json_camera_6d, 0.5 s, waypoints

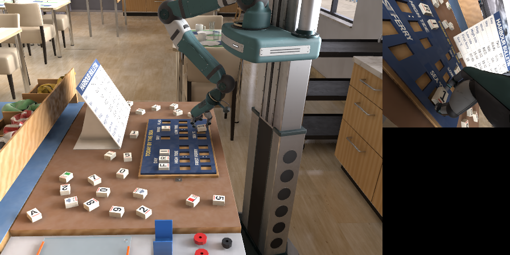R 44 -8 1595, 9 69 72, -99 11 2, 20, tips 15 22 124, 15 71 125, 6 44 67. Base. Camera 1540, 2 -90 -44
{"arm": {"position": [0.044, -0.008, 1.595], "rotation": [0.065, 0.715, -0.696, -0.994, 0.109, 0.020], "gripper": 0.020, "thumb": [0.015, 0.022, 0.124], "index": [0.015, 0.071, 0.125], "middle": [0.006, 0.044, 0.067]}, "base": [0.000, 0.000, 0.000]}

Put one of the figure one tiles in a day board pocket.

{"arm": {"position": [0.044, -0.002, 1.599], "rotation": [0.065, 0.715, -0.696, -0.994, 0.111, 0.021], "gripper": 0.006, "thumb": [0.015, 0.027, 0.123], "index": [0.015, 0.066, 0.125], "middle": [0.006, 0.044, 0.067]}, "base": [0.000, 0.000, 0.000]}
